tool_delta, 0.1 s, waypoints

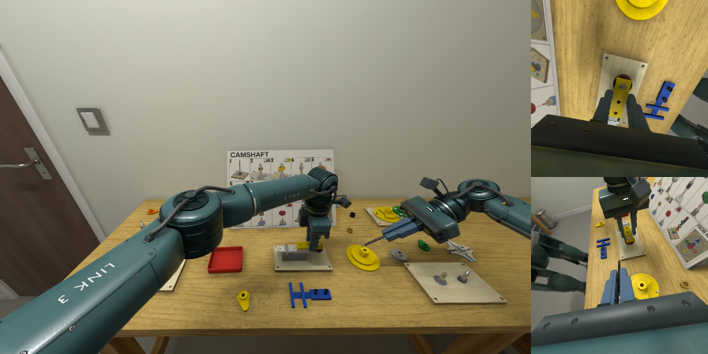R 325 348 343, -82 58 -2, -2 1 100, 4. L 137 419 381, 0 100 0, 1 0 -100, 26. Base. Camera 1312, 0 46 89, 100 0 0

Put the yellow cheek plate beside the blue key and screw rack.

R501499500499500501496 L500500498500500499491 B500500500
